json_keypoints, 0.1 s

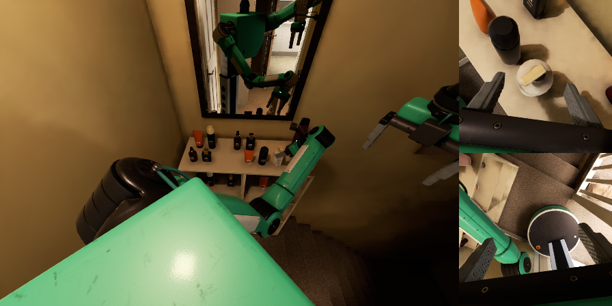R 543 -6 408, 5 1 -100, -16 -99 -2, 110. L 678 306 108, 0 60 -80, 100 0 0, 80. Camera 110 60 672, 46 53 -72, 75 -66 0
{"right": {"points": [536.8, -7.3, 527.7, 552.8, 58.0, 408.9, 532.5, -70.3, 406.7]}, "left": {"points": [678.2, 234.3, 204.9, 727.9, 305.9, 108.5, 628.4, 305.7, 108.4]}}

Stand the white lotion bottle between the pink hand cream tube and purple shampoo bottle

{"right": {"points": [536.6, -7.0, 527.8, 552.7, 58.3, 409.0, 532.3, -70.1, 406.9]}, "left": {"points": [677.4, 251.7, 175.7, 727.3, 323.3, 79.5, 627.8, 323.2, 79.3]}}
